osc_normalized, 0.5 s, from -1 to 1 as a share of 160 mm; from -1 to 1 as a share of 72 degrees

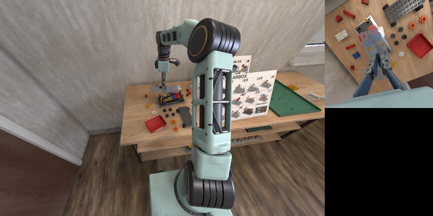R 608 30 157, -1 -1 -100, -98 20 0, 11. Base. Head -8 48. Camera -2 124 605, 66 -9 -74, -14 -99 0

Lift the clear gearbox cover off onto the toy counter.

[0.037, 0.307, -0.013, 0.004, 0.001, -0.260, 1.00, 0.000, 0.000, 0.000, 0.000, 0.000]
